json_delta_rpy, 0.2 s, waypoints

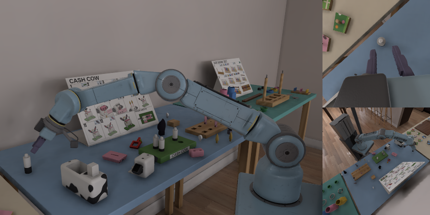R 823 244 88, 51 37 -77, 59 -81 0, 34. Base. Camera 191 893 461, 29 -92 -27, -95 -31 2

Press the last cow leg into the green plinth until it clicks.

{"arm": {"position": {"x": 0.3, "y": -1.4, "z": -16.2}, "rotation": {"roll": 0.3, "pitch": -0.3, "yaw": -0.2}}, "base": {"forward": -0.1, "left": -0.5, "turn_left": 0.0}}
